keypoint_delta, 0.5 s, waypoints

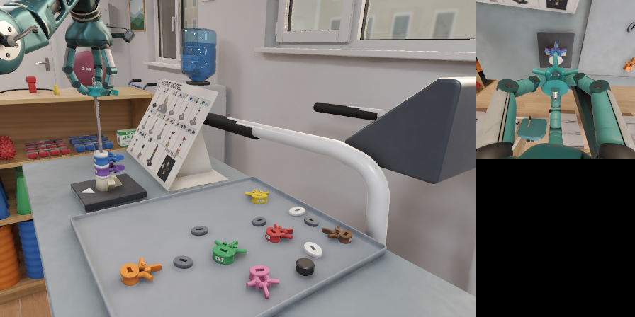R -333 94 779, 0 100 0, 14 0 -99, 33, tips 0 -27 152, 22 13 153, -19 11 152. Base. Camera 1231, 1 31 95, 100 -4 0

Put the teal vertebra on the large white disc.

R500530500502500486498500515t500507498i494494497m504495498 B500500500
